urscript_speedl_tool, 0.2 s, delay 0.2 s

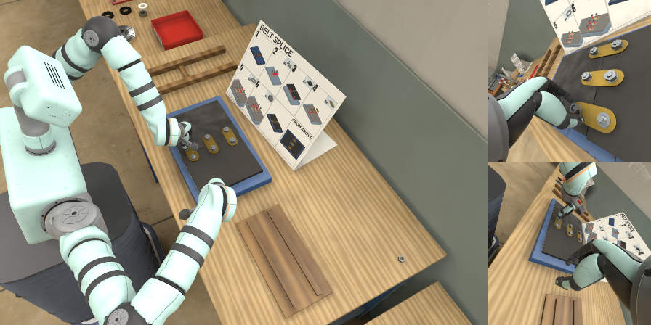R -72 888 466, 0 100 0, -3 0 100, 17, tips 13 19 105, 13 60 106, 5 36 62. L -181 976 726, 1 100 0, -17 0 -98, 18, tips 13 -18 104, 13 -61 105, 5 -36 62. Base. Camera 1887, 0 83 55, 100 0 0

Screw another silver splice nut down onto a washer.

speedl(in_tool([0.000, 0.000, 0.000, 0.00, 0.00, 0.00]), a=5) # right
rq_move(202) # right
set_thumb([0.000, 0.000, 0.000]) # right
set_index([0.000, 0.000, 0.000]) # right
set_middle([0.000, 0.000, 0.000]) # right
speedl(in_tool([0.000, 0.000, 0.000, 0.00, 0.00, 0.00]), a=5) # left
rq_move(232) # left
set_thumb([0.000, -0.014, 0.000]) # left
set_index([0.000, 0.019, 0.000]) # left
set_middle([0.000, 0.000, 0.000]) # left
set_base([0.000, 0.000, 0.00])
